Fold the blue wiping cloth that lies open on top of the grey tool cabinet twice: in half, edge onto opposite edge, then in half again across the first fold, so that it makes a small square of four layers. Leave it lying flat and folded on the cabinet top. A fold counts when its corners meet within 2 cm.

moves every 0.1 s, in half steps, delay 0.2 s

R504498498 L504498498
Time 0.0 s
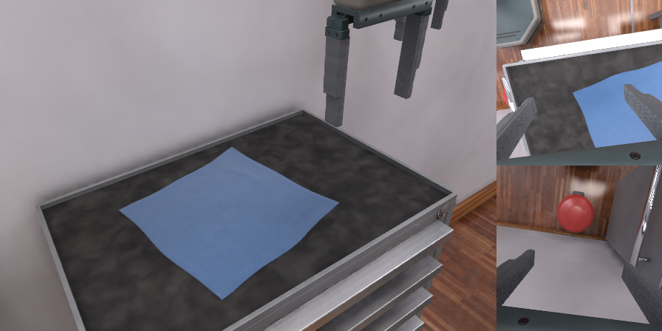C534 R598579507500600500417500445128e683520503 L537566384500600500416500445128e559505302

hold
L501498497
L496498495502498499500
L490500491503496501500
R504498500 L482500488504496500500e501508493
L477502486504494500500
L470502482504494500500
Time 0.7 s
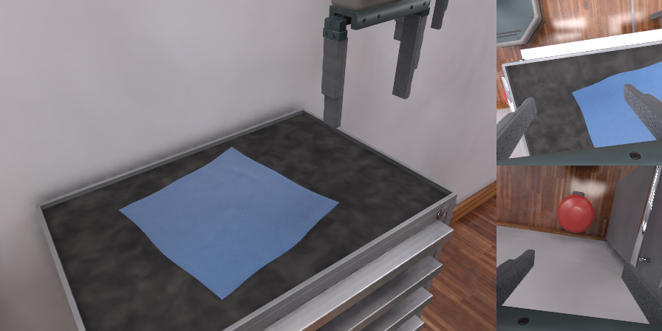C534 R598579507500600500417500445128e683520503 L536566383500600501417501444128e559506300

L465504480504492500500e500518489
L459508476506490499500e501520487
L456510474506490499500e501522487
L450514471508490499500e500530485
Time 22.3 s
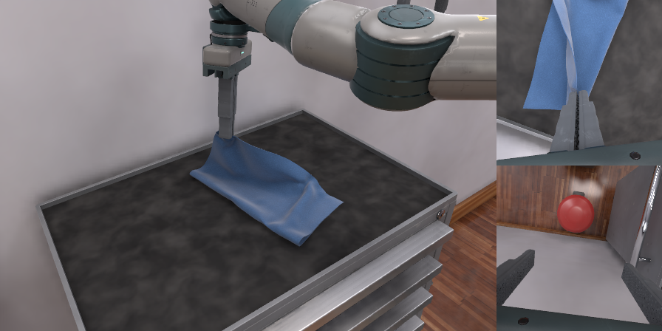C534 R598579507500600500417500445128e683519503 L482598427488598483466480408002e541540371

L509534546496530502500
hold
L505504507
hold
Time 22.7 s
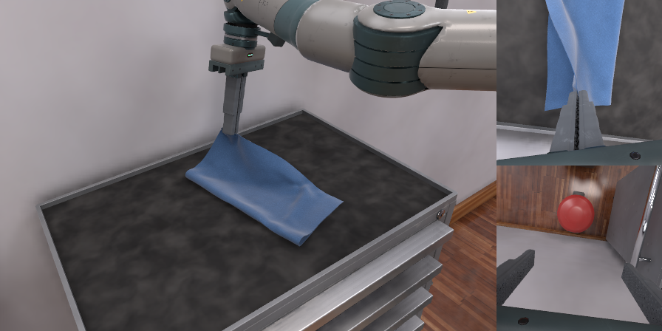C534 R598579507500600500417500445128e683519503 L483604437482597482448475418002e542542378

L504496500501500502500
hold
hold
L504498498
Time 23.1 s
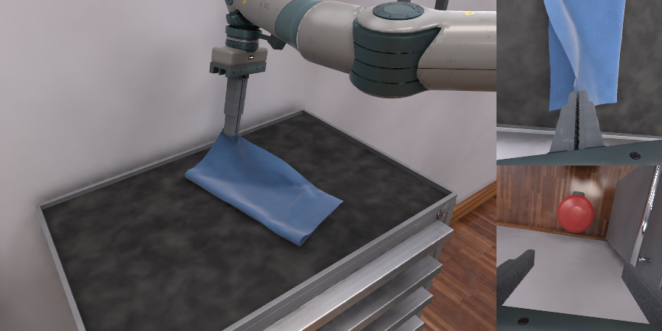C534 R598579507500600500417500445128e683519503 L483605438482597482447475419002e542542378

L505502502500502500500
L508524518500514500500
L509546535498524501500
L508562542498528501500
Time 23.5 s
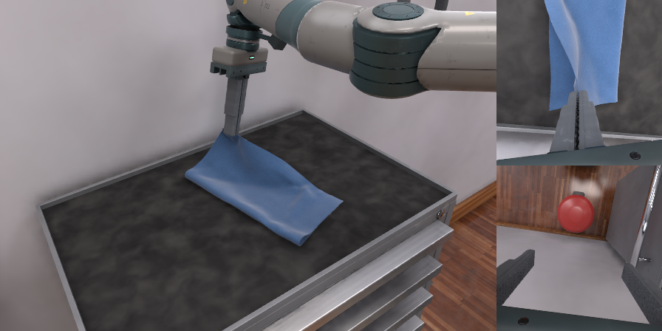C534 R598579507500600500417500445128e683519503 L483605438482597482447475419002e542543378

L507566541499524503500
L504560529501518502500
L504552520501512502500
L502532510
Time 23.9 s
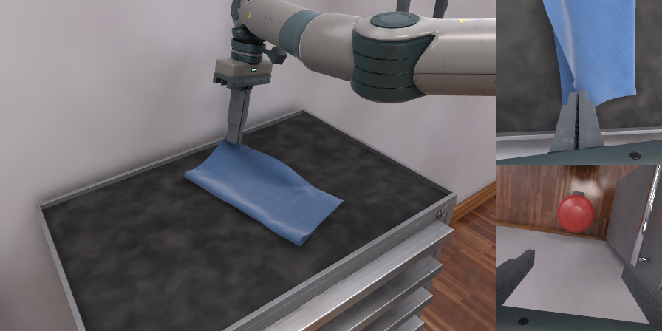C534 R598579507500600500417500445128e683519503 L484615445479596484436474428002e544548383

hold
hold
hold
L504496498500500500516
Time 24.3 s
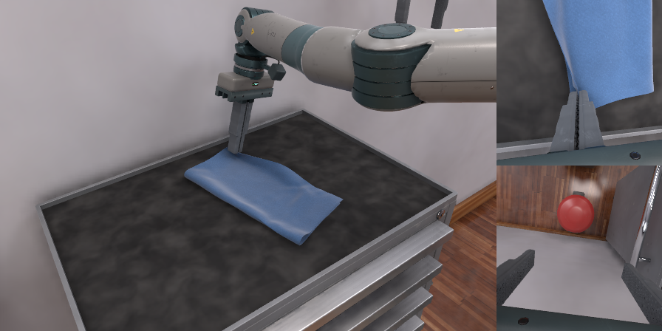C534 R598579507500600500417500445128e683519503 L483621447478596485433474430002e544551384

hold
L504496498
hold
L504496500500500500512
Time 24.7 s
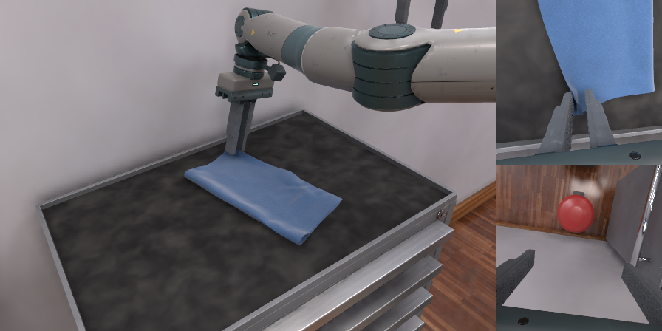C534 R598579507500600500417500445128e683519503 L483621447478596485433474430018e544551384

L509494505506502493500
L519492514515502485504
L526486519523502477500
L529476522527502473500
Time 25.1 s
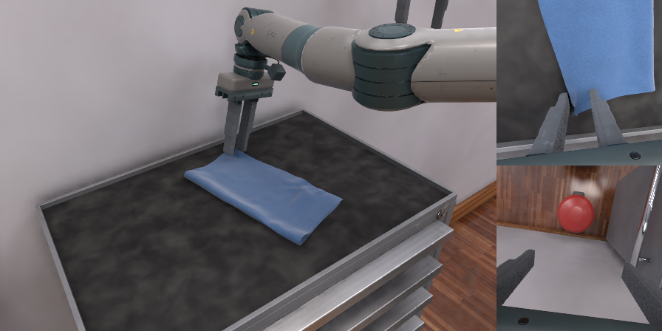C534 R598579507500600500417500445128e683519503 L484621447480597487432476430034e544551384

L531456506523508477500e491486480
L535432480513516485500e485470450
L543422448504532494500e479466417
L551426423499550498504e478474396
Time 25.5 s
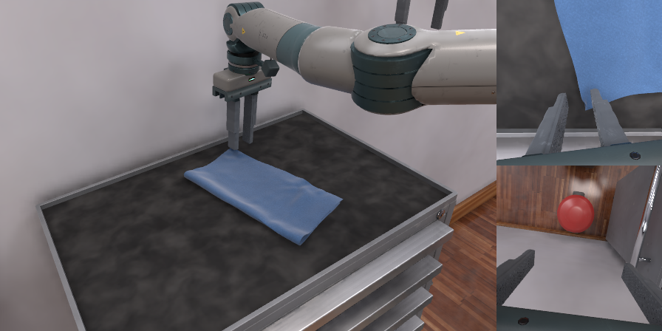C534 R598579507500600500417500445128e683519503 L488617450493600500428495430034e543548378

L556440403498564501500
L560452393497570499500
L561462386496570500500
L564468382496568500504
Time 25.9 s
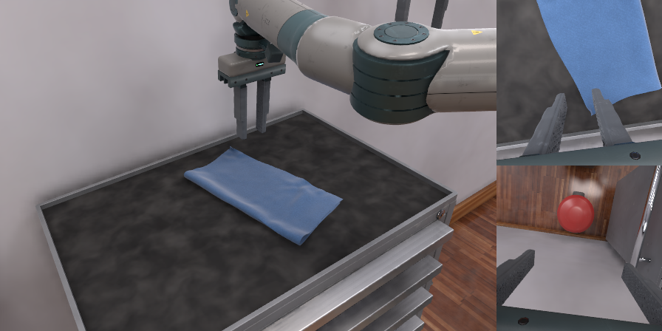C534 R598579507500600500417500445128e683519503 L496605438494600503412496453038e539545357

L563474381496568500500
L565480380497568499500
L565484380497568499500
L563490381496570500500
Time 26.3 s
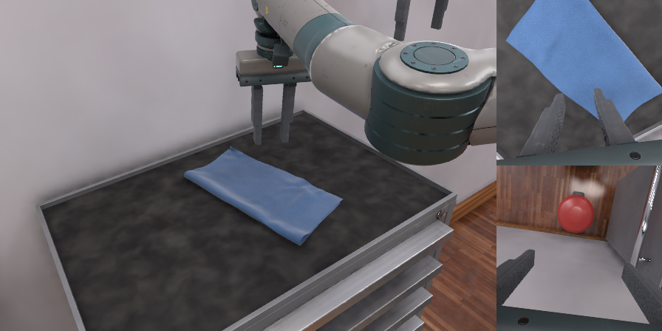C534 R598579507500600500417500445128e683519503 L506601419494600503401495491042e541543335

L560494387496574500500
L554498400496576500500
L544504420496576500500
L533508440496576500500
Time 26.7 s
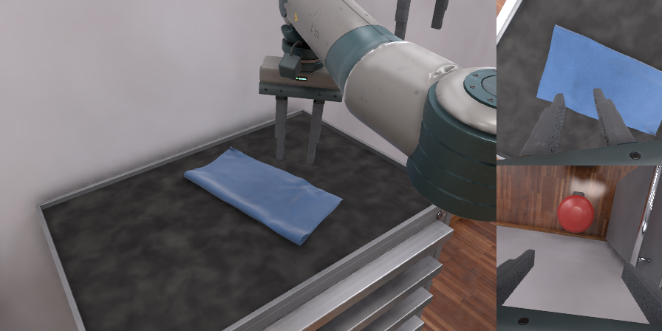C534 R598579507500600500417500445128e683519503 L516599400495600504405494531042e546542314

L522508464497560499500
L512504482497536499500
hold
hold
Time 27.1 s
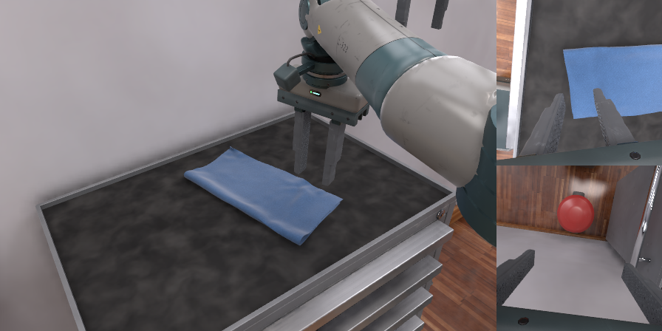C534 R598579507500600500417500445128e683519503 L520601390496600504425495566042e549541307

L504498498500502500500
hold
hold
L517534510501496502489
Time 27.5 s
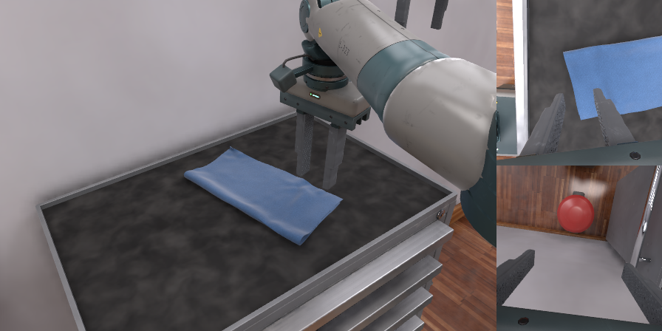C534 R598579507500600500417500445128e683519503 L521601390497600503428495569042e549541307

L529570520501494502500
L535594526500492500500
L532594523500492500500
L525584517501492502500
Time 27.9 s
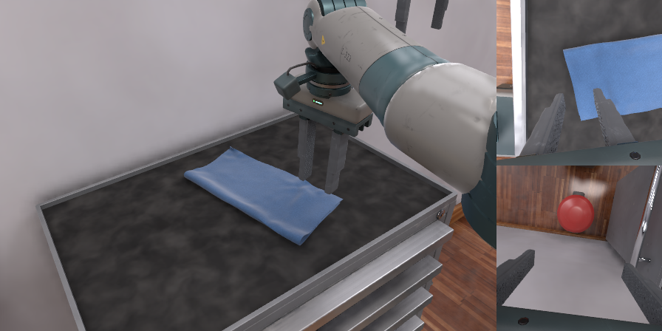C534 R598579507500600500417500445128e683519503 L523608392496600503426495567042e549542308

L517570510503492501500e494510511
L511544506e496504511
hold
L504504500
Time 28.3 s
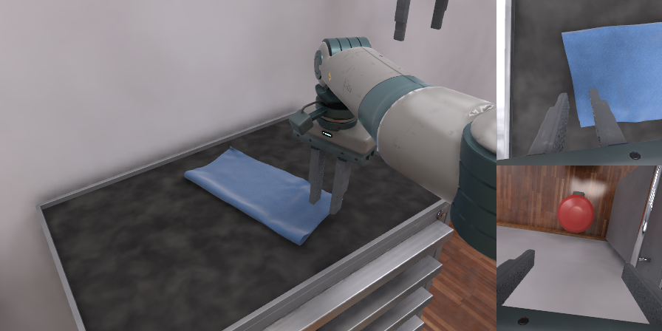C534 R598579507500600500417500445128e683519503 L527622395496600503423495564031e548544310

hold
hold
hold
L502498499
hold
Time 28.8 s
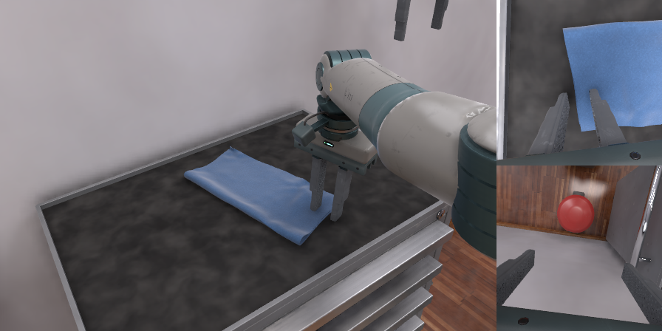C534 R598579507500600500417500445128e683519503 L527624395496600504423494563031e548544310

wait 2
L504500498
L504506498
L504510498
L502508499
L503508501
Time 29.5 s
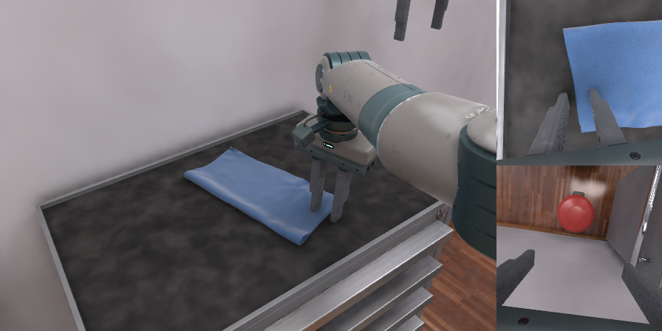C534 R598579507500600500417500445128e683519503 L527625395496600504423494563031e548544310

hold
hold
L497508503500500500488
L494508507501500502479
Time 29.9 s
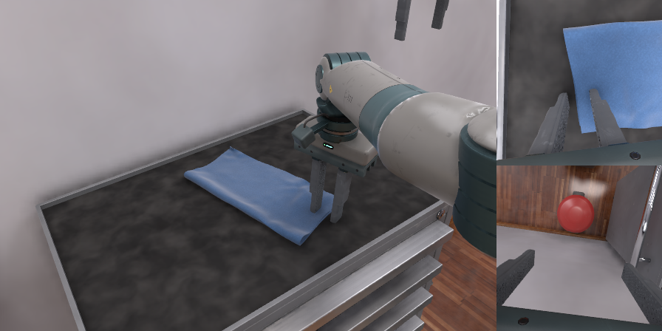C534 R598579507500600500417500445128e683519503 L527625395496600503423495563031e548545310

L490508511
L491508510500500500495
L489508509500500500495
L490508507
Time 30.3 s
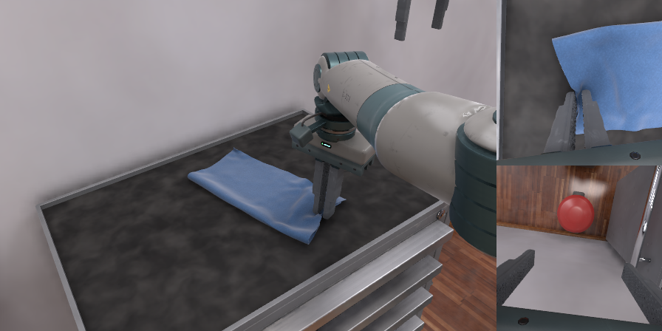C534 R598579507500600500417500445128e683519503 L525625396496600504423494563003e547545312

L493508505
L501508502
L515504489
L530500478
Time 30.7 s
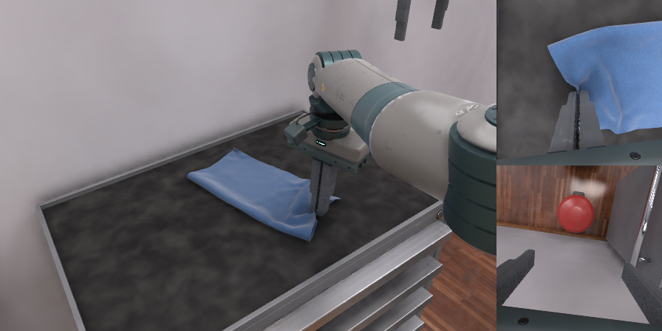C534 R598579507500600500417500445128e683519503 L524625397496600504423494563003e547545313

L544498466
L548494464
L531480476496500495500
L509466496492500491500
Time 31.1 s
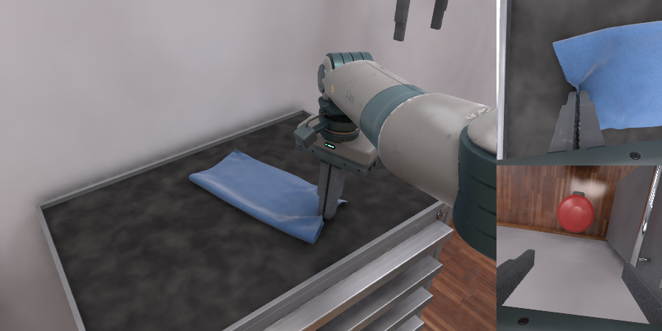C534 R598579507500600500417500445128e683519503 L529624393495600504423494563003e549544308

L489458514488500488500
L478458525486500484500
L465454535482500479500
L454450544481500476500
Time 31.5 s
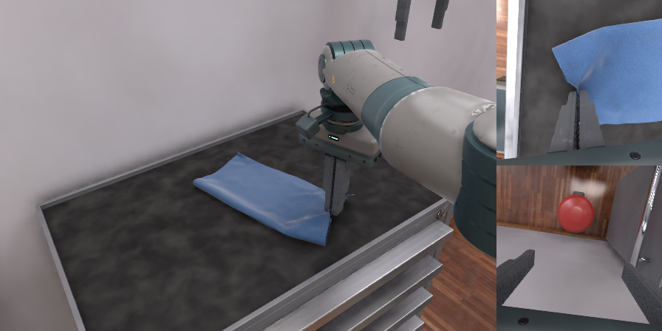C534 R598579507500600500417500445128e683519503 L529619394502600498423502563003e547544312

L443452555479502477500
L438458562482502479500
L434468568485502487500e477500641
L430478570489500494500
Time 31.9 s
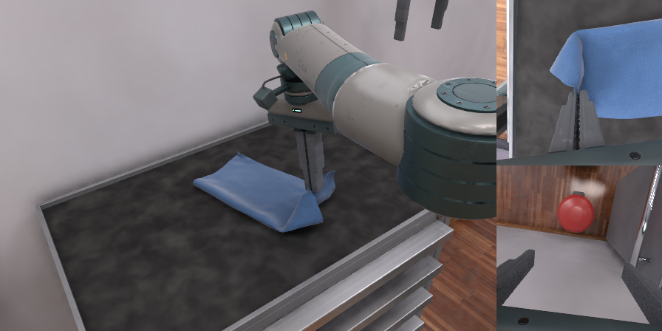C534 R598579507500600500417500445128e683519503 L519612402516598488424520562003e541546331

L426484571
L424488570495500502500
L422492571496502506500
L426496570499502507500
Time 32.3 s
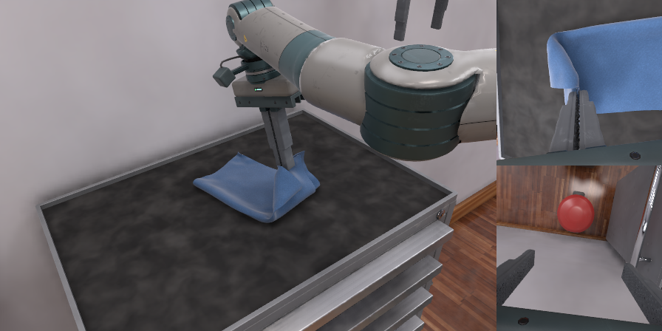C534 R598579507500600500417500445128e684519503 L507609414520596483425526561003e539546353

L447498549501502508500
L472498525
hold
hold
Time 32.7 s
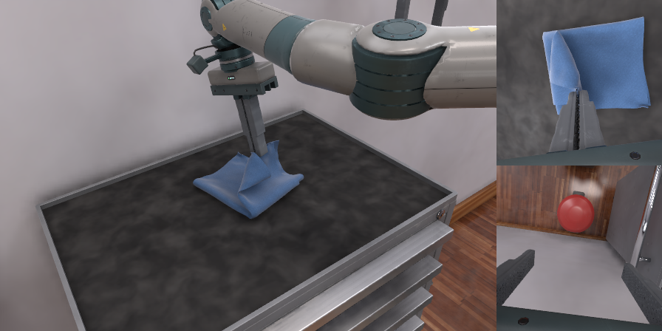C534 R598579507500600500417500445128e683519503 L497608423518597482425525562003e541545370

hold
hold
hold
hold
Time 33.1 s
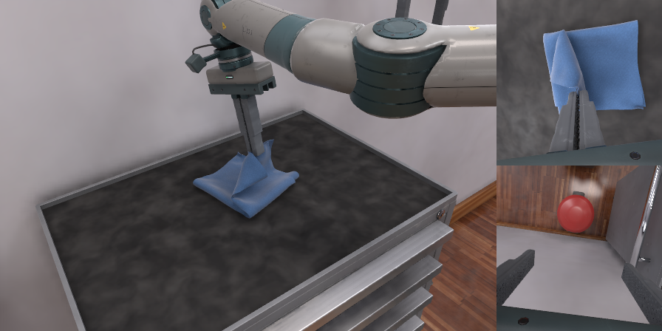C534 R598579507500600500417500445128e683519503 L496608423517597483425524562003e541545369

L504498500
hold
hold
L479506518504498505500
L455514537508496509500
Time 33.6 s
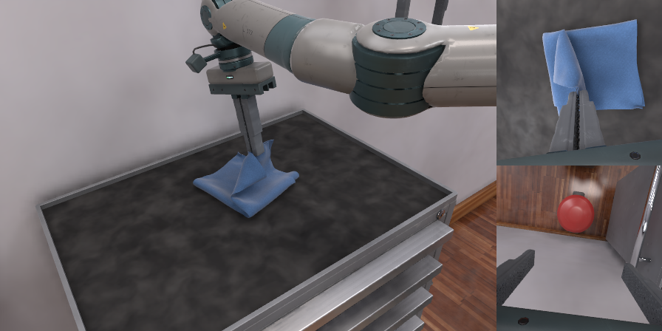C534 R598579507500600500417500445128e683519503 L496609424516597483425524562003e541545370

L440522548513494514500
L442526547515496515500
L451530539513496514500
L463534529512498512500
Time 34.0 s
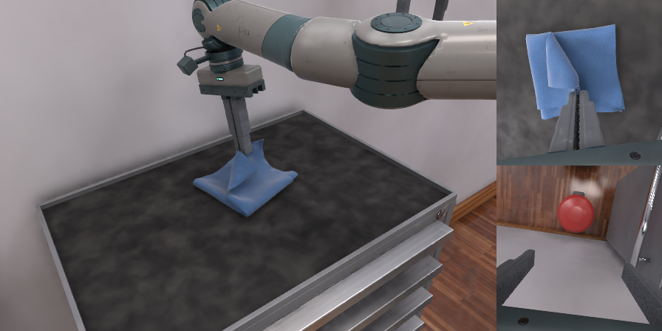C534 R598579507500600500417500445128e683519503 L487612430512599489422516561003e542546379

L469538524511498510500
L476538519508498509500
L484526514506498508500
L494514507
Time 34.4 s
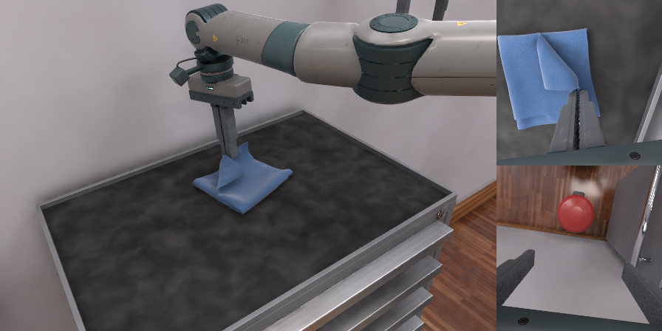C534 R598579507500600500417500445128e683519503 L481618435506600495421508561003e545548385

hold
hold
hold
hold
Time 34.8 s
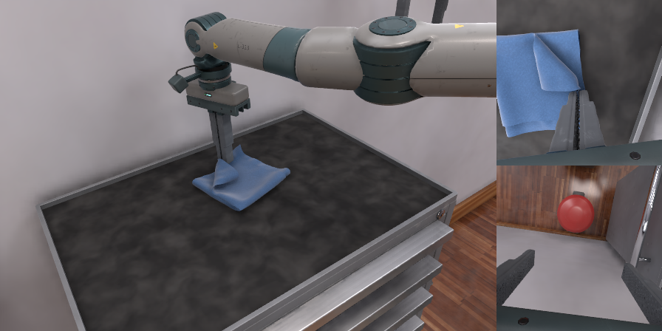C534 R598579507500600500417500445128e684519503 L479621436504600496421505560003e545549386

hold
L507496497
L509494496
hold
L509494496
hold
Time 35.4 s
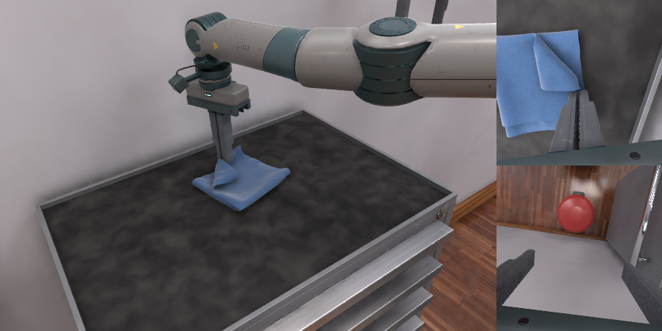C534 R598579507500600500417500445128e683519503 L479621436504600496421505561003e545549385

hold
hold
L505498498502500499517
hold
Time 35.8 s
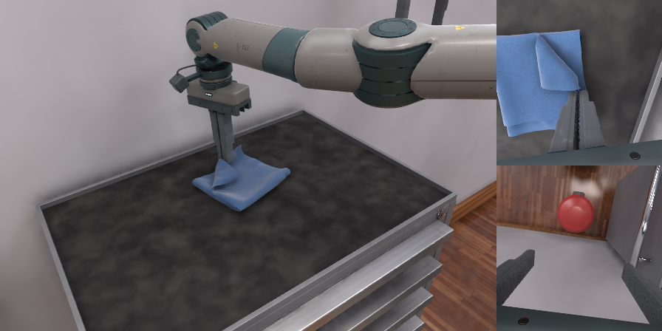C534 R598579507500600500417500445128e683519503 L480620436504600496421505560003e544549385

hold
hold
L506496499501500502524
L501494502502500505500
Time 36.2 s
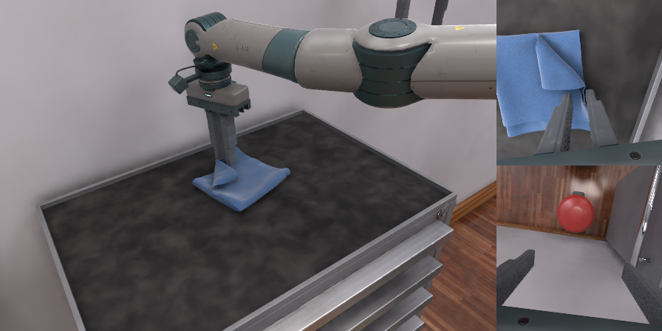C534 R598579507500600500417500445128e683519503 L479621436504600497421505561020e544549385

L497494503506500508500
L497494503
L501496502504500505500
hold
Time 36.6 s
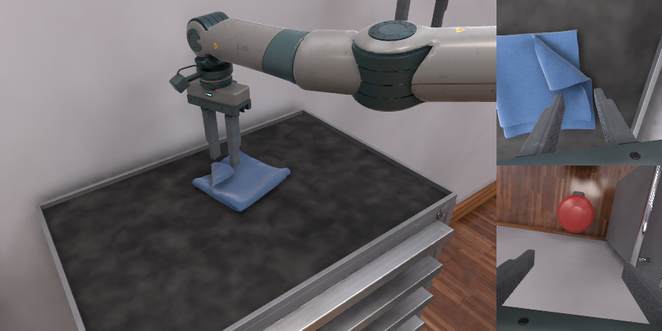C534 R598579507500600500417500445128e683519503 L478620436501600499420501561044e543550381

L506496499
hold
hold
hold
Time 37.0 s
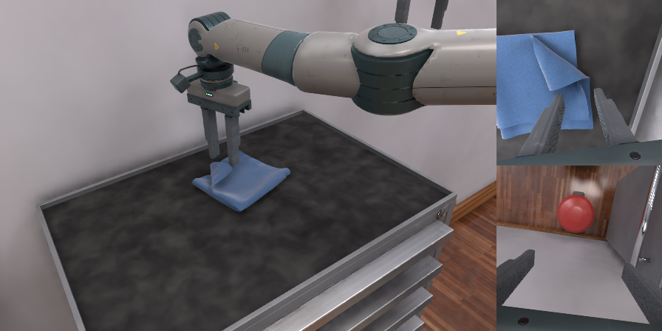C534 R598579507500600500417500445128e684519503 L478620437500600500420500561044e543550380

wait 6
L488494488501500506500e503492501
L471490478502500514500
L458484473505500517500
L453484473507500516500
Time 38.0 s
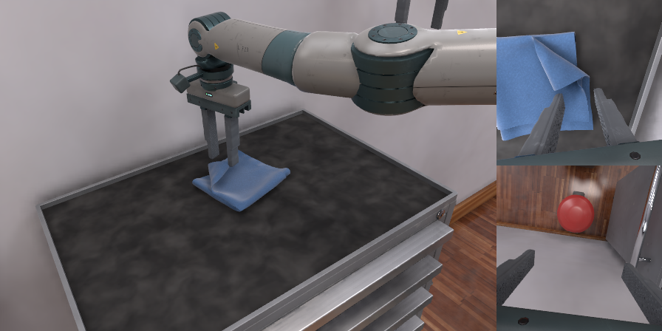C534 R598579507500600500417500445128e683519503 L476620436497600500421498561044e543549378

L451482478508502514500
L453482481509502511500
L453476483509500511500
L460468483507500510512
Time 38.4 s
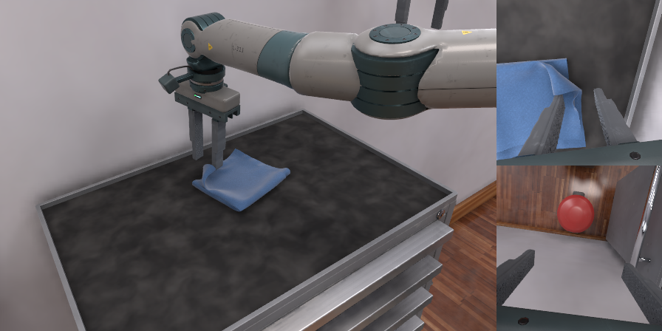C534 R598579507500600500417500445128e684519503 L467618432489599505421489561044e542548374

L486438482504500505500
L520410485499500498511
L555394487497500493500
L585398489495500489503
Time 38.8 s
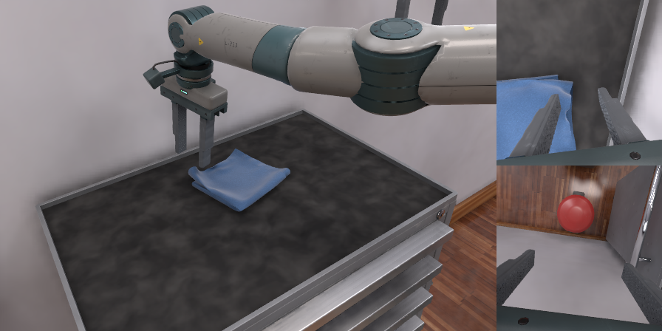C534 R598579507500600500417500445128e684519503 L463609429486599507422485560068e541544371

L604410489495500489500e494468441
L616424491497500488500e493472440
L624436489497500488500
L622448490497500488500
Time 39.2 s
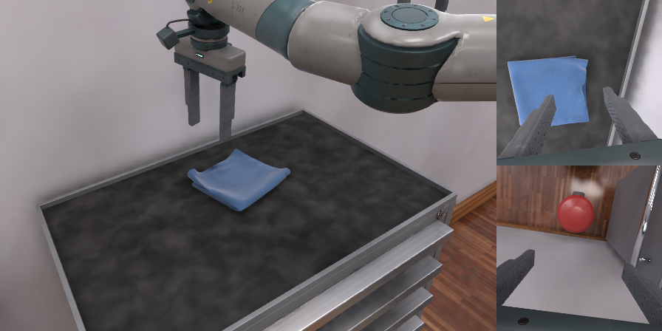C534 R598579507500600500417500445128e684519503 L478594428491599505421490561071e539538360

L593464492
L555482496498500495500
L523492497
hold
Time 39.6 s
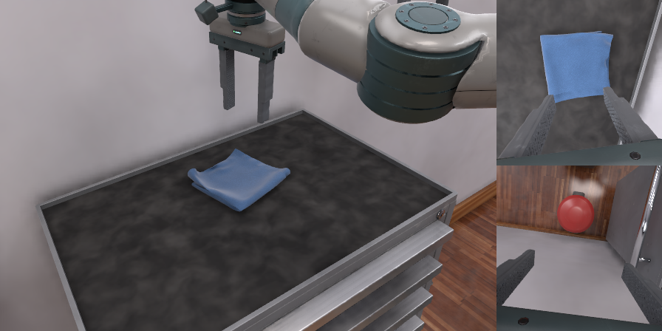C534 R598579507500600500417500445128e683519503 L493587427495600504421493561071e539537351

L504498500
hold
hold
hold
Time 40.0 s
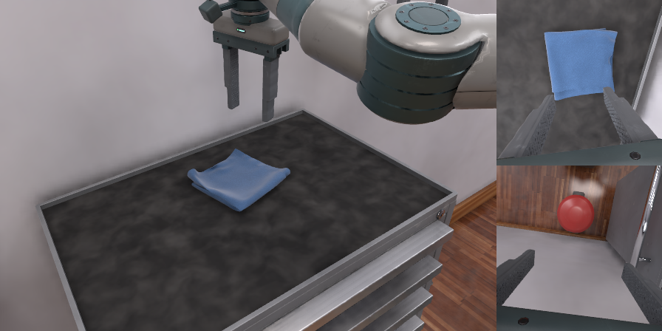C534 R598579507500600500417500445128e683519503 L494587427496600504421495561071e539537352

L503498501
hold
hold
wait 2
L488520468500502500460
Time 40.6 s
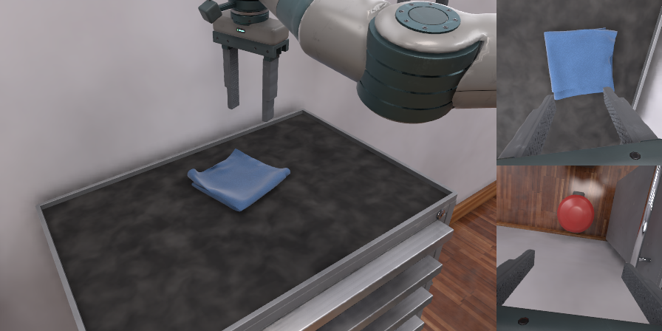C534 R598579507500600500417500445128e684519503 L494587427496600504421495561071e539537352

L475544437499502498460
L464568413499504498460
L463578409499504498462
L466588417497506499500
L471592428497506499500
